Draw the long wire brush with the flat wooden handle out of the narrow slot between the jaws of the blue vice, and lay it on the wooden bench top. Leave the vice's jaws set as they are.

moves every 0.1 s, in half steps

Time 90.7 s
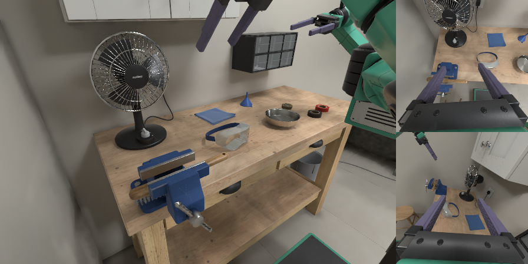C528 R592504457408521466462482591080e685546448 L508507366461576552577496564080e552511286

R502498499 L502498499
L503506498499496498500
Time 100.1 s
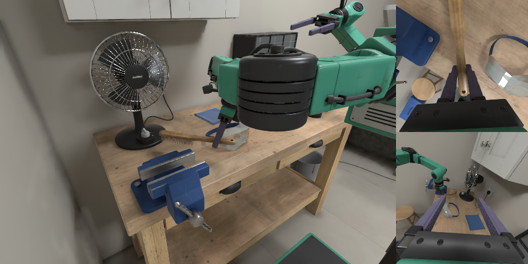C528 R592504457408521466462482591080e685545448 L511586391473596509534501594021e523516314

L502560499
L503546498
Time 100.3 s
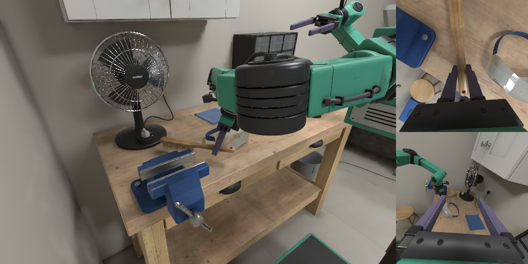C528 R592504457408521466462482591080e685545448 L511592391473596510535501594021e523518315

L502532499
L502522499
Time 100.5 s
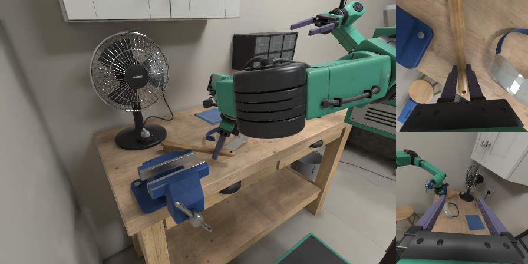C528 R592504457408521466462482591080e685545448 L511595391473596510535500594021e523520315

L502514499
L502506499501500502500
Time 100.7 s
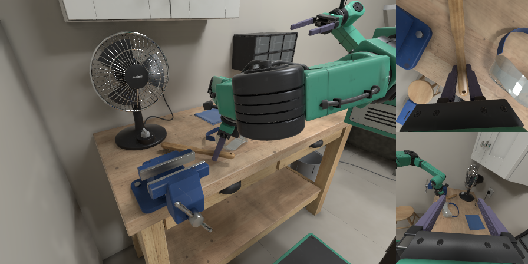C528 R592504457408521466462482591080e685545448 L511597391472595510535500594021e523520316

hold
hold
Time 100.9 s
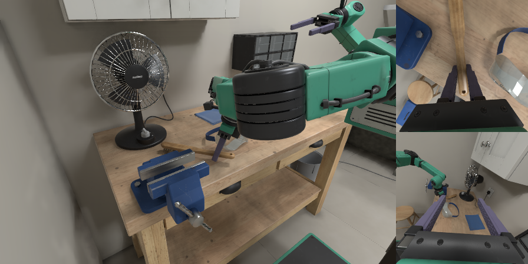C528 R592504457408521466462482591080e685545448 L511597391472595510535500594021e523520316

L502502499500500497524
hold
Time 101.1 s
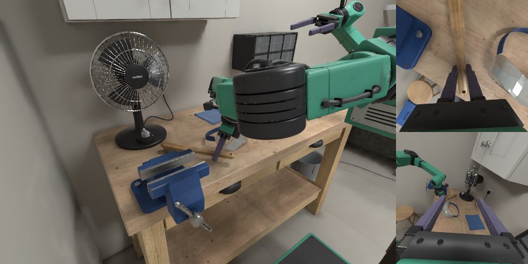C528 R592504457408521466462482591080e685545448 L511597391472595511535500594021e523520316

hold
L502500499
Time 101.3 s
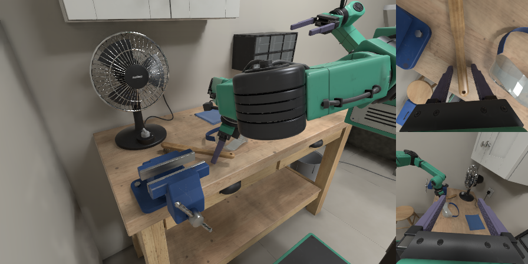C528 R592504457408521466462482591080e685545448 L511597391473596510535500594045e523520316

hold
hold
